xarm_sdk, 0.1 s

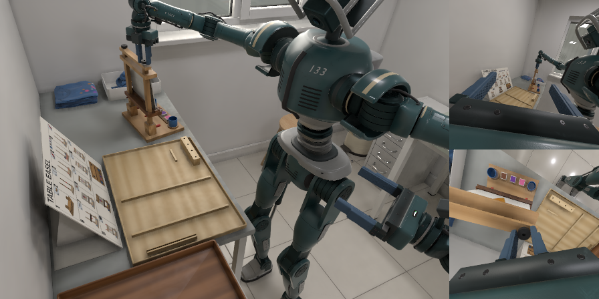R 400 -549 360, 0 -1 -100, -59 81 -1, 26. L 301 380 443, 34 -93 14, -94 -35 0, 110. Base. Camera 775 634 876, -43 -66 -61, -86 51 6
right.set_servo_cartesian([400.3, -548.9, 360.1, -179.7, -0.2, -143.9])
right.set_gripper_position(204)
left.set_servo_cartesian([301.4, 380.1, 442.6, -0.3, -82.1, 110.6])
left.set_gripper_position(850)
base.move(0.0, 0.0, 0.0)

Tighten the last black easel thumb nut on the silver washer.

right.set_gripper_position(161)
base.move(0.1, -0.3, 0.0)
